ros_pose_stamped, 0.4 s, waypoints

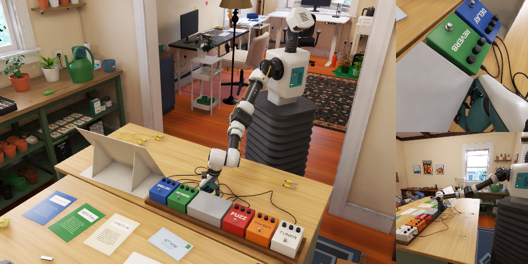R 375 -672 33, 38 25 -89, -75 -48 -45, 0, tips 17 36 106, 18 57 108, 6 45 63, -10 43 56, -22 41 51. Base. Camera 1450 -1256 1051, -79 37 -48, 43 90 0
pose: {position: {x: 0.3745, y: -0.6720, z: 0.0328}, orientation: {x: -0.853, y: 0.467, z: -0.107, w: 0.206}}
gripper: {position: 0.0000}
thumb: {thumb_x: 0.0169, thumb_y: 0.0361, thumb_z: 0.1062}
index: {index_x: 0.0184, index_y: 0.0567, index_z: 0.1083}
middle: {middle_x: 0.0064, middle_y: 0.0450, middle_z: 0.0629}
ring: {ring_x: -0.0101, ring_y: 0.0432, ring_z: 0.0556}
little: {little_x: -0.0218, little_y: 0.0414, little_z: 0.0510}
base: {forward: 0.0000, left: 0.0000, turn_left: 0.000}

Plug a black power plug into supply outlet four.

pose: {position: {x: 0.3735, y: -0.6702, z: 0.0338}, orientation: {x: -0.854, y: 0.465, z: -0.107, w: 0.207}}
gripper: {position: 0.0004}
thumb: {thumb_x: 0.0191, thumb_y: 0.0384, thumb_z: 0.1054}
index: {index_x: 0.0194, index_y: 0.0522, index_z: 0.1058}
middle: {middle_x: 0.0064, middle_y: 0.0448, middle_z: 0.0635}
ring: {ring_x: -0.0101, ring_y: 0.0432, ring_z: 0.0566}
little: {little_x: -0.0213, little_y: 0.0414, little_z: 0.0510}
base: {forward: 0.0007, left: 0.0002, turn_left: 0.000}
